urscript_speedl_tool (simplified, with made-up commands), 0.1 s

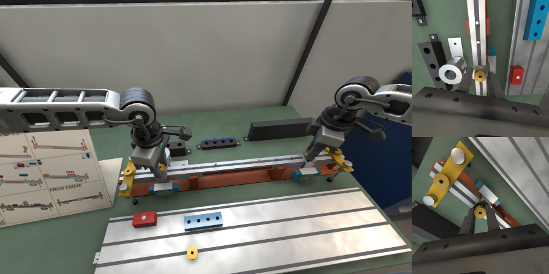R 326 389 308, 0 100 0, -46 0 -89, 23. L -130 389 255, 0 100 0, -16 0 -99, 33. Base. Head -7 46. Camera 502, 0 72 70, 100 0 0

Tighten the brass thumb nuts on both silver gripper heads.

right: speedl(in_tool([0.000, 0.000, 0.000, 0.00, 0.00, 0.03]), a=5)
right: rq_move(255)
left: speedl(in_tool([0.000, 0.000, 0.000, 0.00, 0.00, 0.00]), a=5)
left: rq_move(179)
set_base([0.000, 0.000, 0.00])
set_head([0.00, 0.00])
